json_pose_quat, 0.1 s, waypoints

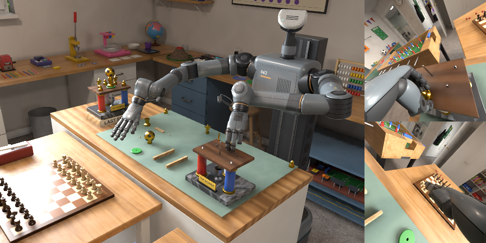R 735 -319 121, 0 0 -100, 97 25 0, 29, tips 59 103 74, 33 143 96, 6 153 101, -22 144 97. L 564 103 175, 3 0 -100, -83 -55 -3, 25, tips 16 -23 123, 25 -64 125, 6 -65 124, -13 -40 67. Base. Camera 1521 832 799, -63 -67 -40, -73 68 2
{"right": {"position": [0.735, -0.319, 0.121], "rotation": [0.000, 0.611, 0.792, -0.001], "gripper": 0.029, "thumb": [0.059, 0.103, 0.074], "index": [0.033, 0.143, 0.096], "middle": [0.006, 0.153, 0.101], "ring": [-0.022, 0.144, 0.097]}, "left": {"position": [0.564, 0.103, 0.175], "rotation": [0.008, -0.881, 0.472, -0.012], "gripper": 0.025, "thumb": [0.016, -0.023, 0.123], "index": [0.025, -0.064, 0.125], "middle": [0.006, -0.065, 0.124], "ring": [-0.013, -0.040, 0.067]}, "base": [0.000, 0.000, 0.000]}

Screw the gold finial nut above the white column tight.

{"right": {"position": [0.735, -0.319, 0.120], "gripper": 0.027, "thumb": [0.058, 0.103, 0.074], "index": [0.033, 0.143, 0.097]}, "left": {"position": [0.565, 0.104, 0.173], "rotation": [0.012, -0.886, 0.463, -0.008], "gripper": 0.022, "thumb": [0.017, -0.022, 0.123], "index": [0.024, -0.060, 0.125], "middle": [0.006, -0.062, 0.124], "ring": [-0.013, -0.040, 0.066]}}
